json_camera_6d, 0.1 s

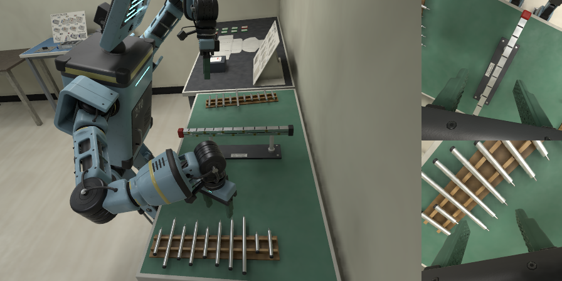R 26 203 818, 14 76 64, -81 -29 52, 64. L -15 -244 985, 1 88 48, -7 -48 87, 63. Base. Camera 808, -12 -78 -61
{"right": {"position": [0.026, 0.203, 0.818], "rotation": [-0.576, 0.585, -0.571, -0.806, -0.290, 0.516], "gripper": 0.064}, "left": {"position": [-0.015, -0.244, 0.985], "rotation": [-0.998, 0.037, -0.056, -0.067, -0.480, 0.875], "gripper": 0.063}, "base": [0.000, 0.000, 0.000]}

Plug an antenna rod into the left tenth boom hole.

{"right": {"position": [0.032, 0.206, 0.822], "rotation": [-0.548, 0.594, -0.589, -0.825, -0.271, 0.495], "gripper": 0.024}, "left": {"position": [0.033, -0.219, 0.997], "rotation": [-0.944, 0.028, -0.329, -0.324, -0.263, 0.909], "gripper": 0.024}, "base": [0.000, 0.000, 0.000]}
